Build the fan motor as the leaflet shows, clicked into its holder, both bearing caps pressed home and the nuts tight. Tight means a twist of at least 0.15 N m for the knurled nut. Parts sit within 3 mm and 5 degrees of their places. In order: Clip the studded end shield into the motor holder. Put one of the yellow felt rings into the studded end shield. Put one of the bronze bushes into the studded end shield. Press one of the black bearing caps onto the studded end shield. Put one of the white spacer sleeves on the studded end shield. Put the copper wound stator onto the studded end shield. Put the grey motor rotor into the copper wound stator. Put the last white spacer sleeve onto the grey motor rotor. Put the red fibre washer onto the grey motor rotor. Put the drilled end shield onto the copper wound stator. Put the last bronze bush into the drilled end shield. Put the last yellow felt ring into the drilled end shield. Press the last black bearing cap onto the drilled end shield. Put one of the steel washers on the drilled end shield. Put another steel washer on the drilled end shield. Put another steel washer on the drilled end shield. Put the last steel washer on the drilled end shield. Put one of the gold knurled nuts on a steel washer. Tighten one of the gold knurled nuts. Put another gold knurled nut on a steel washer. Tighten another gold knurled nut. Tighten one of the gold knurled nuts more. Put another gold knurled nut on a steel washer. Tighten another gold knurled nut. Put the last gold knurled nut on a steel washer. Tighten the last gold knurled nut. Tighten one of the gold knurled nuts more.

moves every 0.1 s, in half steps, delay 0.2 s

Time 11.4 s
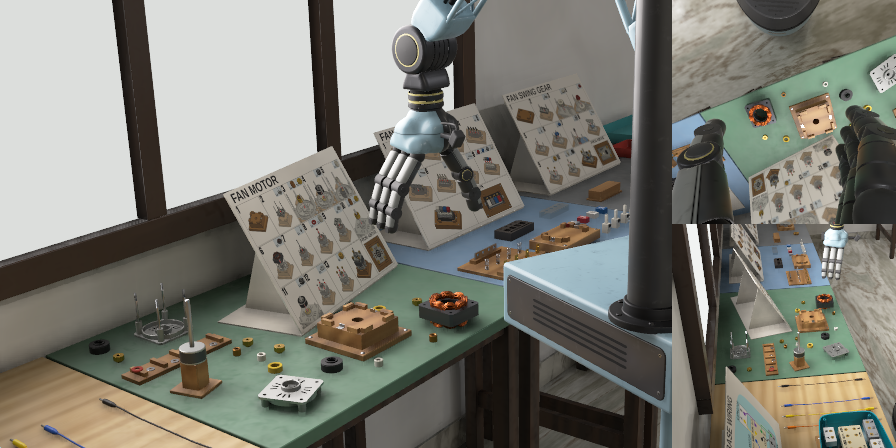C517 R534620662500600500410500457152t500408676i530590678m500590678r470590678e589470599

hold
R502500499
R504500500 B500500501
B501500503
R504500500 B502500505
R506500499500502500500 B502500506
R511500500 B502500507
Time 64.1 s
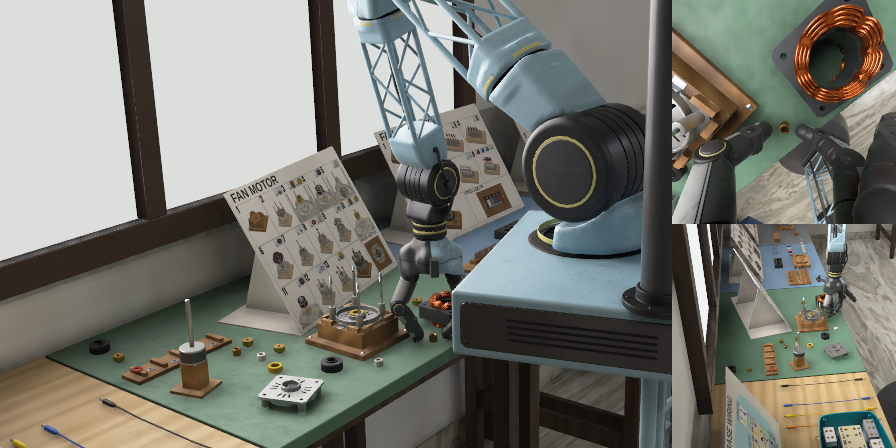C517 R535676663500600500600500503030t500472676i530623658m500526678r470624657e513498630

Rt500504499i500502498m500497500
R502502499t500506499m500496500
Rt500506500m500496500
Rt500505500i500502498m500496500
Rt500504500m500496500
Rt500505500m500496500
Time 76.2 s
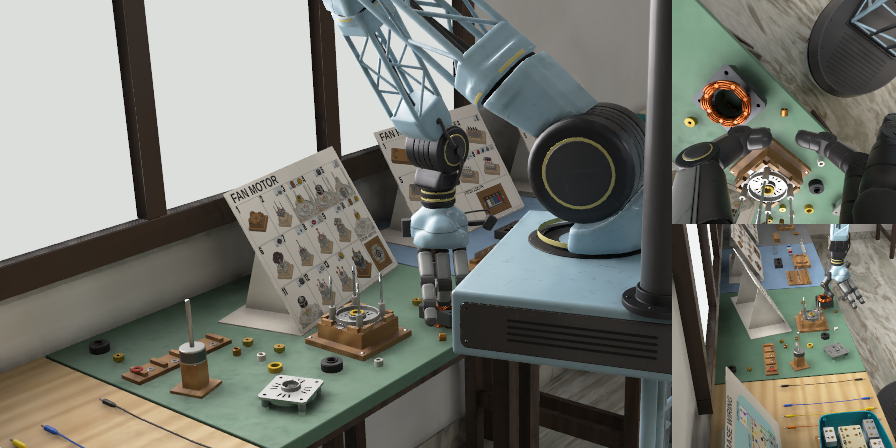C517 R539662663500600500502500400028t500473658i530625657m500524660r470625656e498498611

hold
R500502500
hold
R498502501
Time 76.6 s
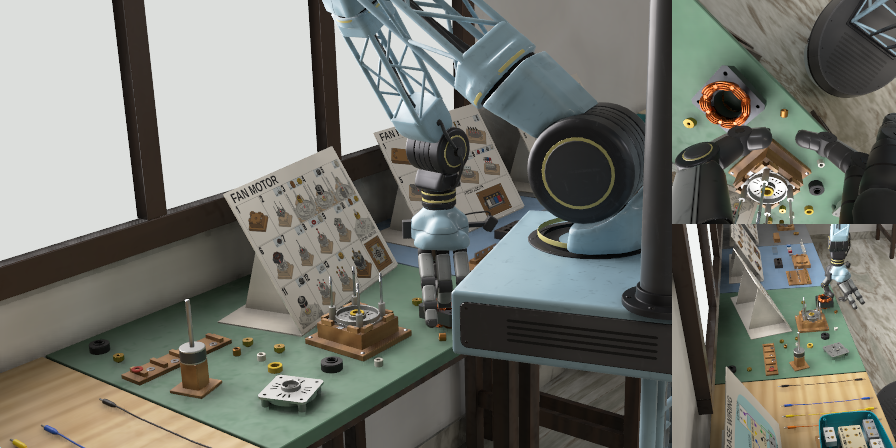C517 R539663663500600500502500400028t500473658i530625657m500524660r470625656e498498611

hold
R500502500
hold
hold
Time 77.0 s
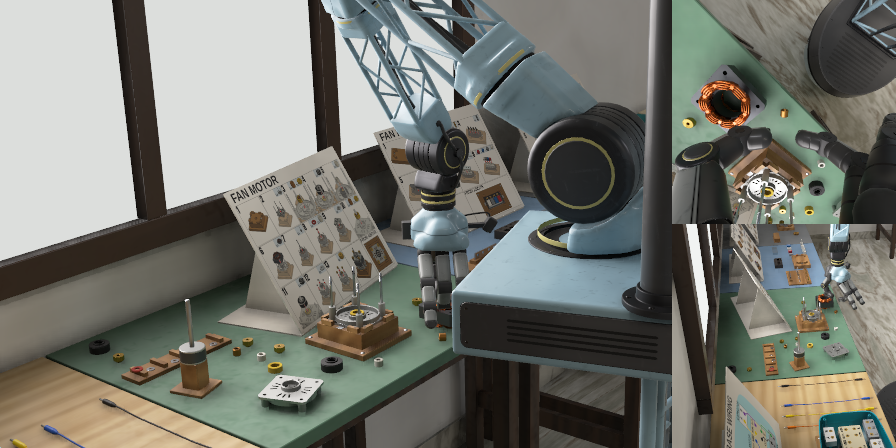C517 R539663663500600500502500400028t500473658i530625657m500524660r470625656e498499612

hold
R499488498
R499478498
R499484498
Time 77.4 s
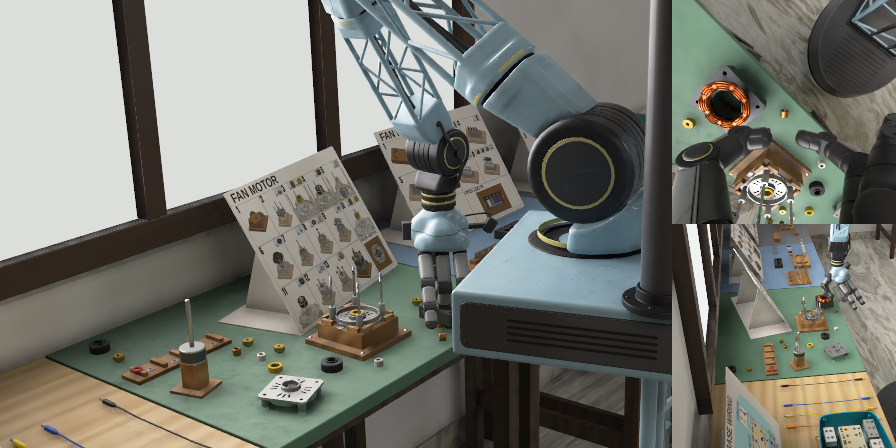C517 R539663663500600500503500400028t500473658i530625657m500524660r470625656e498498611

R500494500
hold
R500500500
hold
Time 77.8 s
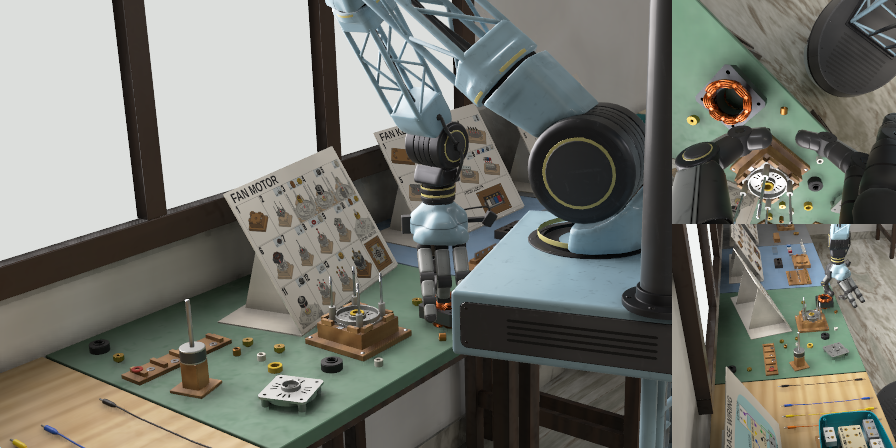C517 R538660663500600500502500400028t500473658i530625657m500524660r470625656e498497609

Rt500493507m500507506
Rt500475518m500528518
Rt500451520m500551519
Rt500446511m500555509
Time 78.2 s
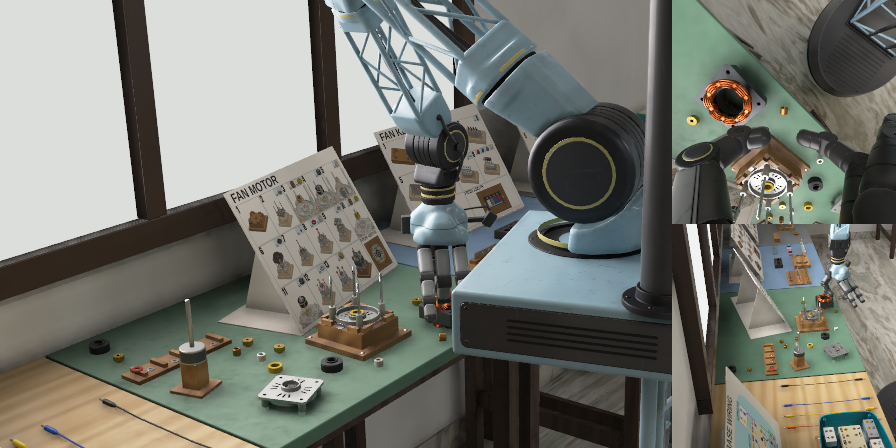C517 R538661662500600500502500400046t500465666i530625657m500535669r470625656e498497610

Rt500462502
Rt500478496
Rt500490497m500505499
hold
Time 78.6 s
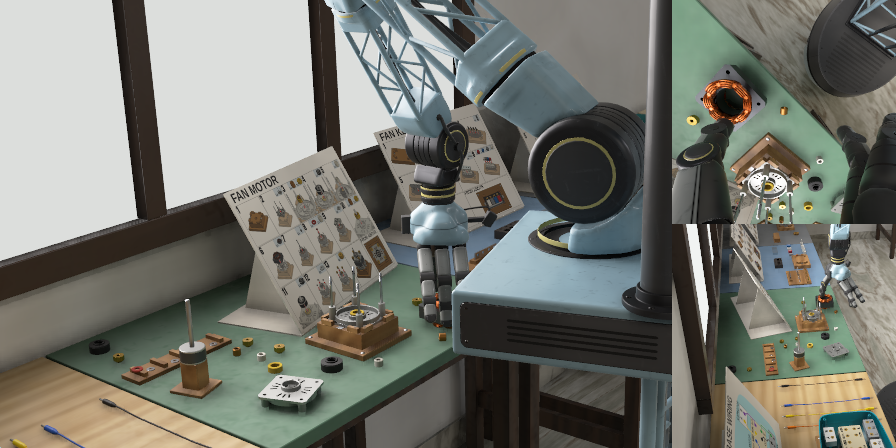C517 R538661662500600500502500400152t500412678i530625657m500588679r470625656e498497610

Rt500500499m500499500
R500500500501500497500t500505500m500495500
R500502500500500496500t500508500m500492500
R497502499500500496500t500509499m500490499
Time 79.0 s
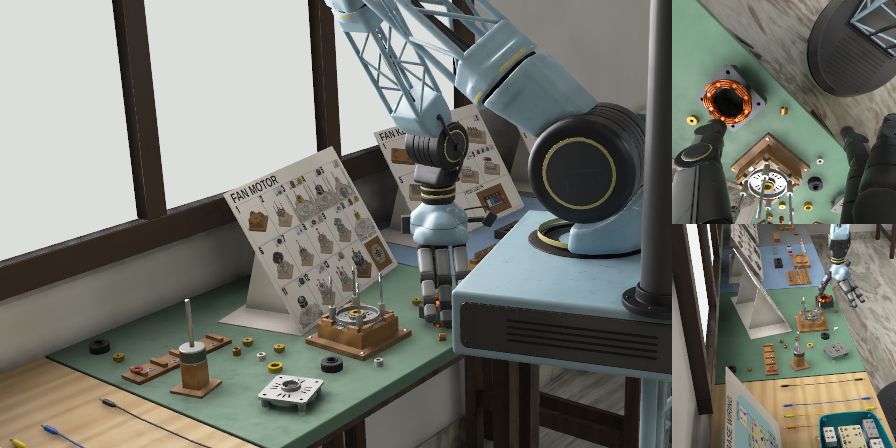C517 R539661662500600500502500400152t500411676i530625657m500588679r470625656e498497609

R498502501500500496500t500510499m500490499
R500504500500500496500t500509499m500490499
R500504500500500496500t500507500m500490500
R500504500500500496500t500506500m500490500
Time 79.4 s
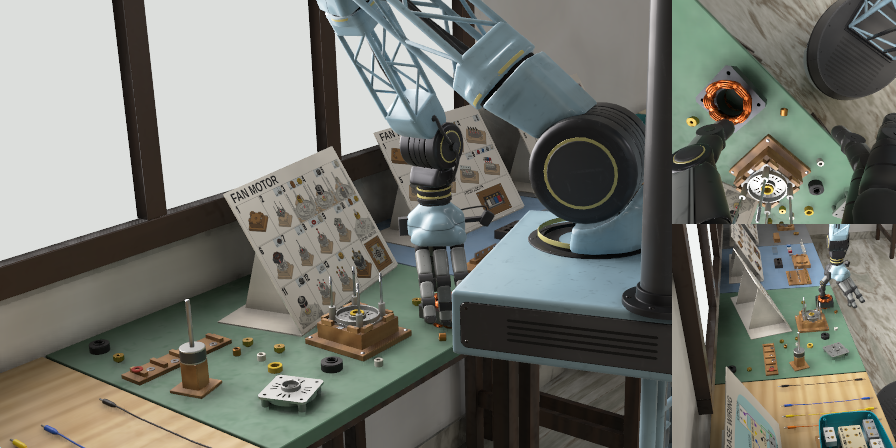C517 R538661662504600500502500400128t500423676i530625657m500574678r470625656e495499607

R499502498500500496500t500507500m500489500
R497502499500500496500t500507500m500489500
R498502501500500496500t500508500m500489500
R500504500500502496500t500508500m500489500
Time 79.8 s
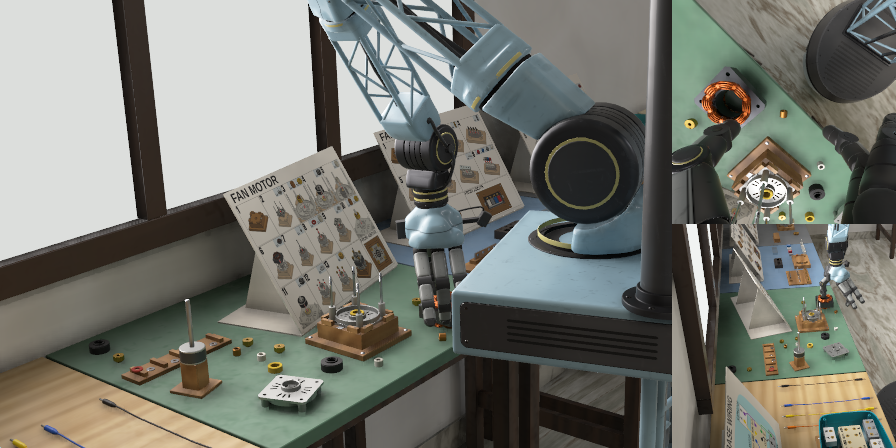C517 R538662662507600500502500400107t500430676i530625657m500561678r470625656e493500606

R499504498t500509500m500489500
R499504498500500496500t500509500m500489500
R500502500500500496500t500509500m500489500
R500502500500500496500t500509500m500489500
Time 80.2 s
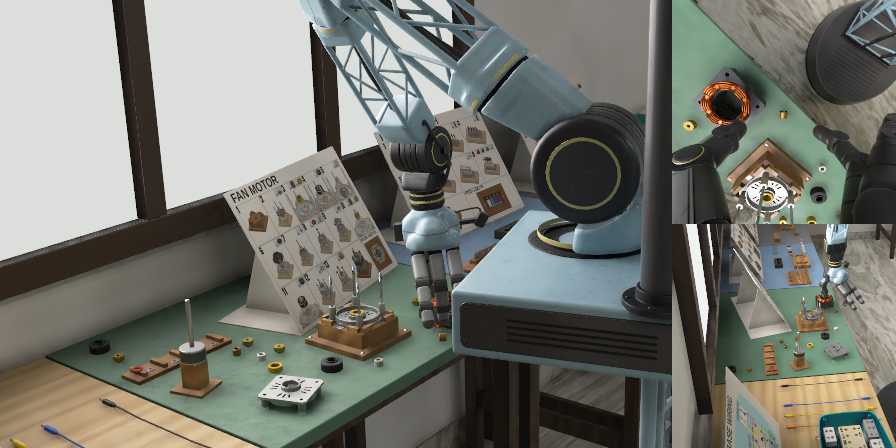C517 R538663662510600500502500400085t500439676i530625657m500547678r470625656e490502604

R500504500500500496500t500509500m500488500
R498504501500500496500t500509500m500488500
R497504499500500496500t500510500m500488500
R499506498t500511500m500495500
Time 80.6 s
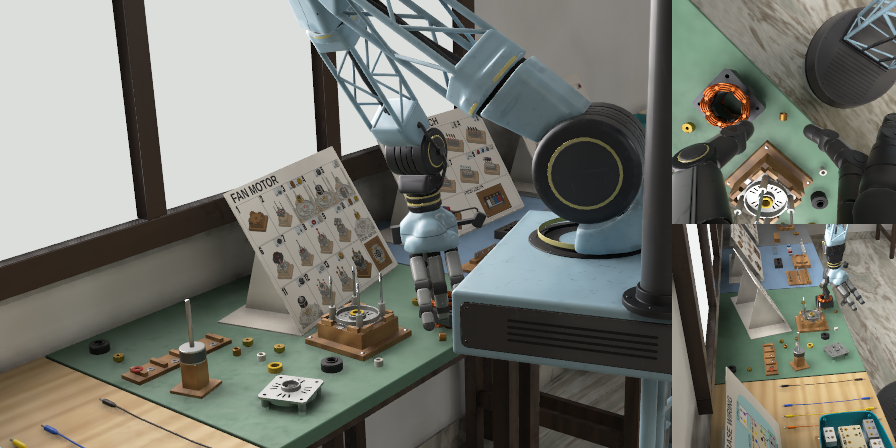C517 R538663662513599500502500400061t500449676i530625657m500533678r470625656e487505602

R500510500t500512500m500495500
R501516502t500512500
R500522500t500512500m500497500e492518512
R499524498m500499500
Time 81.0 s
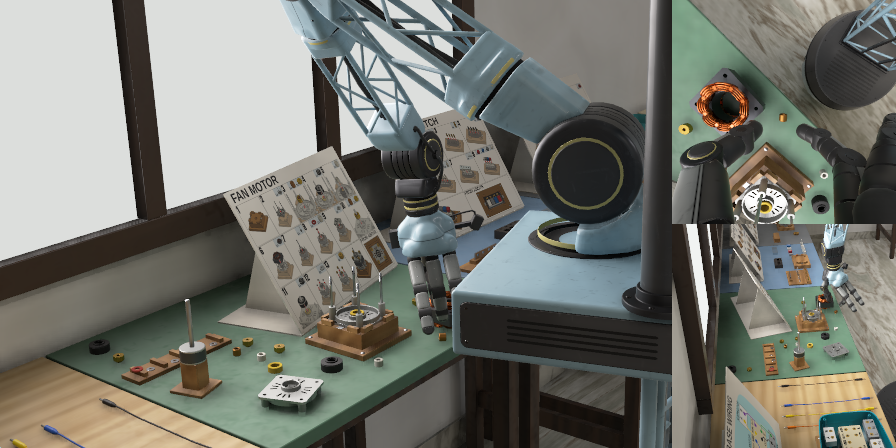C517 R538666662514599500502500400040t500462676i530625657m500526678r470625656e486507603

R499524498t500503499i500499501m500494499r500499502
R500522500t500502500i500500499m500499500r500500501
R500524500t500504500
R500524500t500503499i500500499m500498499r500499501
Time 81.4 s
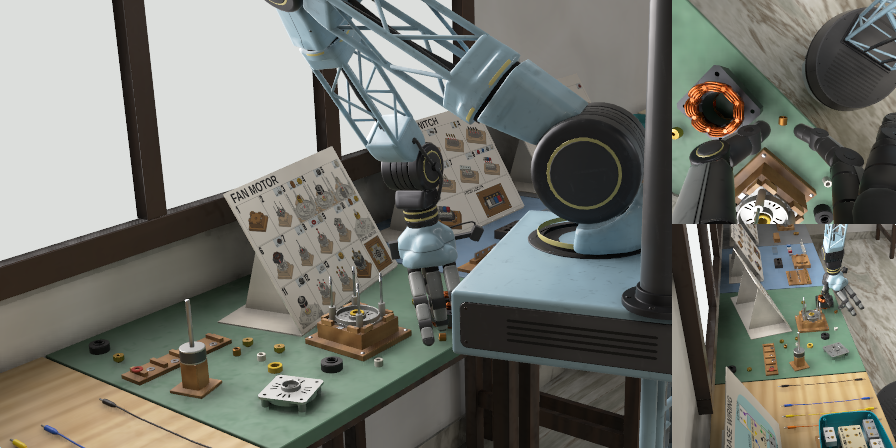C517 R538671662514599500502500400029t500470676i530624658m500522678r470625657e484511606

R501522502t500501500i500503497m500501500r500500499
R500518500t500501500m500501500r500501499
R500512500t500502500m500502501r500502498
R500506500r500504496
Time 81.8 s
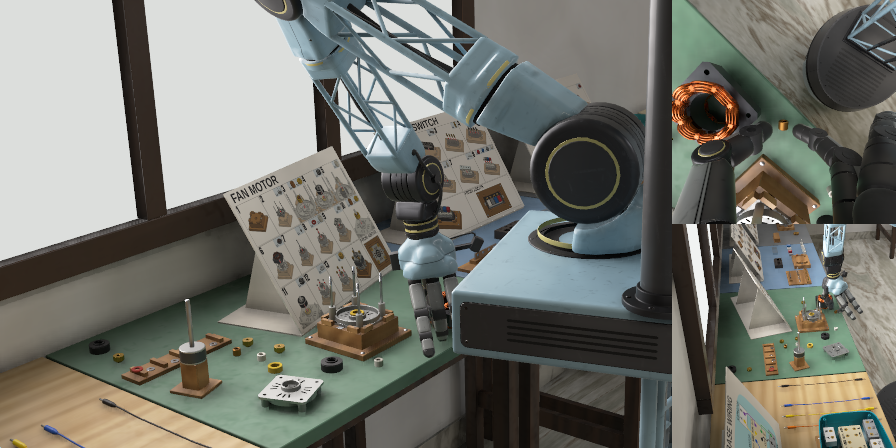C517 R538676662514599500502500400027t500472676i530620661m500523677r470622659e484514609

Rr500503497
Rr500503497
Rr500504496
Rt500500501r500504496
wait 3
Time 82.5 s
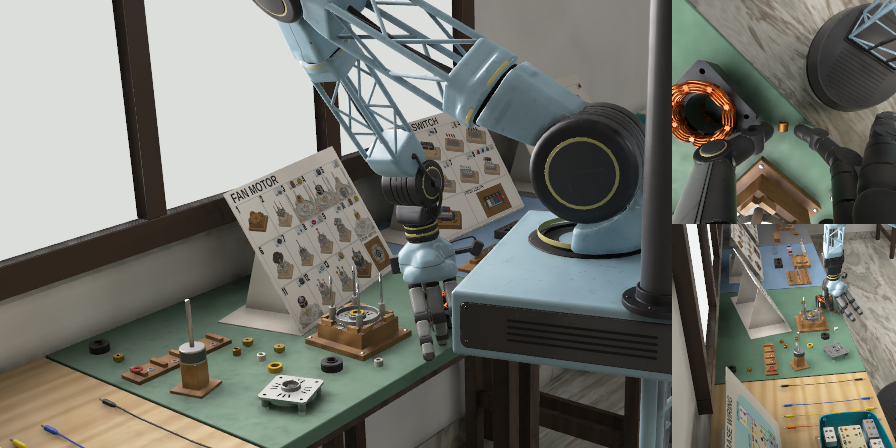C517 R538676662514599500502500400026t500474676i530620661m500524678r470622659e484514610

R503504501
R504506500
R504506498t500499500
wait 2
Rt500504500m500497500r500503498
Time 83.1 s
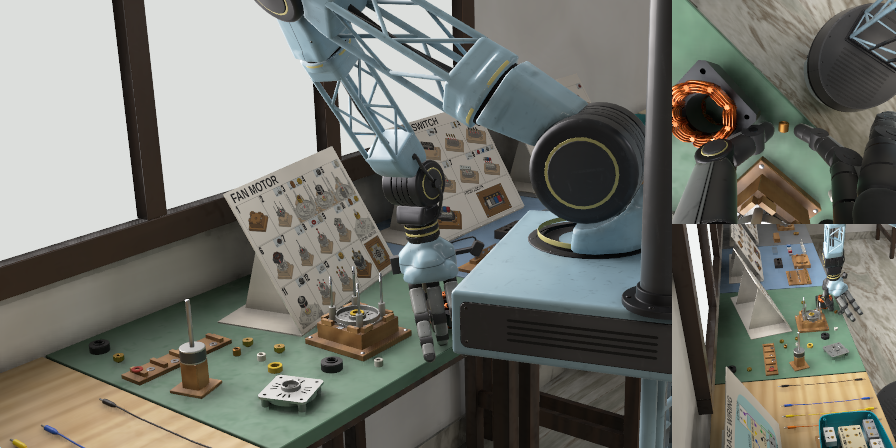C517 R538677662514599501502501400026t500474676i530620661m500524678r470622659e484514610

Rt500505500m500495500
hold
R502506499t500505500m500495500
Rt500505500m500495500
Rt500505500
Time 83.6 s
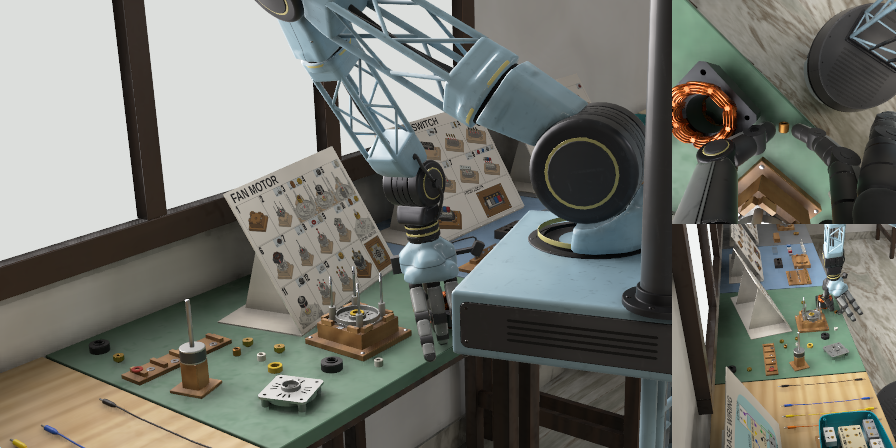C517 R538676662514599501502501400019t500477676i530620661m500519678r470624657e485514610

Rt500502499m500498499
Rt500505498i500502498m500494497r500496504
Rt500506498i500498502m500493497r500493506
Ri500495504r500493506
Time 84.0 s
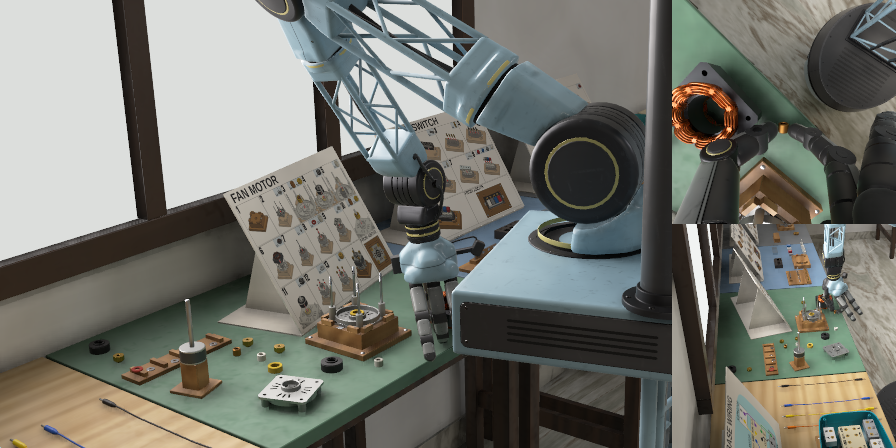C517 R538677663514599501502501400012t500480676i530620661m500515677r470625657e485514611

Ri500495504m500496499r500492506
Ri500496503r500492506
Ri500497502r500492506
Ri500497502r500492505
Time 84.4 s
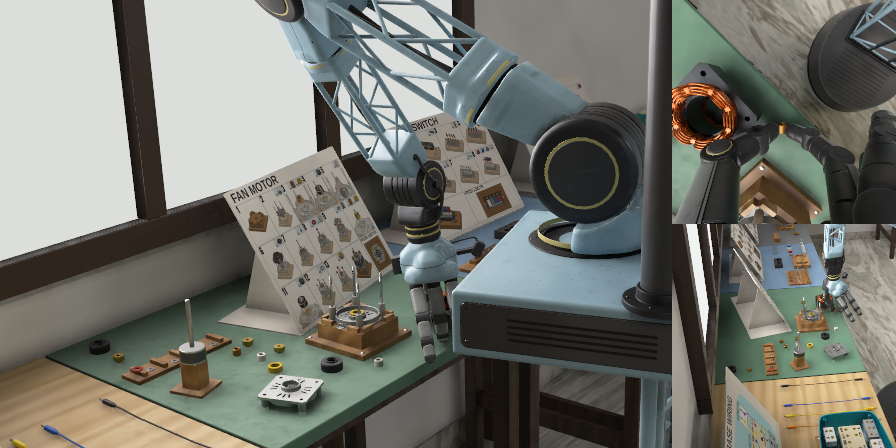C517 R538677663514599501502501400007t500482675i530614666m500512676r470616664e485514611

Ri500497502
Ri500496502r500496502
R499502498r500495503
R499498498i500496502r500495503
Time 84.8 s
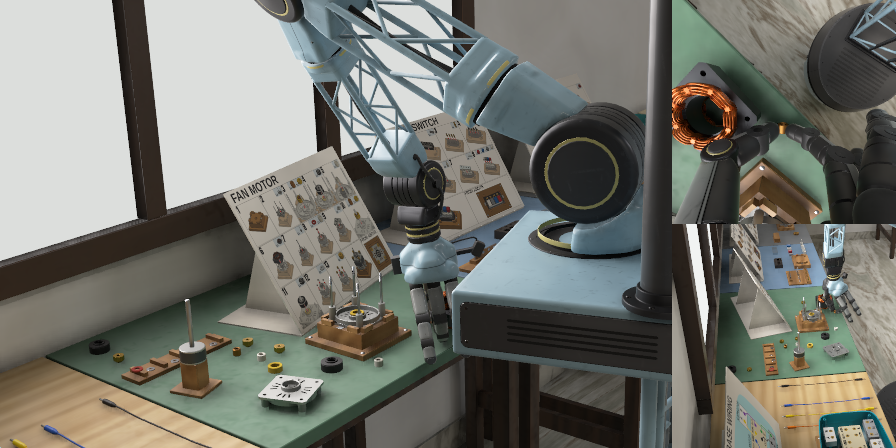C517 R538677663514599501502501400007t500482675i530611668m500512676r470606670e484514611

R499496498i500494503r500495502
R500494500i500494503m500496499
R500492500i500495503m500496499
R500492500
